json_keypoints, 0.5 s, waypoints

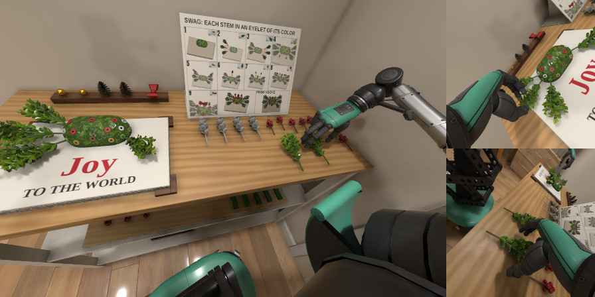R 316 -535 835, -2 2 -100, 22 98 1, 85, tips 15 -3 124, 24 97 125, 6 97 125, -10 40 66, -22 39 59. L 594 234 922, 7 -5 -100, -76 65 -8, 22, tips 15 -28 124, 24 -65 126, 6 -65 125, -10 -40 66, -22 -39 60. Base. Head -30 36. Camera 195 -44 1160, 51 -40 -76, -48 -87 14
{"right": {"points": [318.6, -537.6, 954.8, 304.1, -586.4, 834.1, 327.2, -484.0, 835.6], "thumb": [14.9, -3.3, 124.3], "index": [23.7, 96.6, 125.2], "middle": [6.0, 96.7, 125.2], "ring": [-9.9, 40.4, 66.1], "little": [-21.5, 39.4, 59.4]}, "left": {"points": [585.6, 240.0, 1041.1, 577.7, 247.3, 919.8, 609.4, 220.1, 923.3], "thumb": [15.1, -28.2, 124.0], "index": [24.0, -65.2, 125.5], "middle": [6.2, -65.2, 125.3], "ring": [-10.0, -40.2, 65.8], "little": [-21.7, -39.2, 59.5]}, "base": [0.0, 0.0, 0.000], "head": [-0.523, 0.629]}

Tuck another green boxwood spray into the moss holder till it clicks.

{"right": {"points": [319.5, -538.0, 943.0, 302.7, -587.0, 822.7, 327.6, -484.9, 823.5], "thumb": [15.0, -3.5, 124.3], "ring": [-9.9, 40.1, 65.4], "little": [-21.3, 39.6, 59.4]}, "left": {"points": [585.7, 240.3, 1041.0, 577.7, 247.7, 919.6, 609.7, 220.2, 923.2], "thumb": [15.2, -28.0, 124.1], "index": [23.6, -65.8, 125.2], "middle": [6.2, -65.5, 125.1], "ring": [-10.0, -40.2, 66.2], "little": [-21.3, -39.2, 59.9]}, "head": [-0.521, 0.629]}
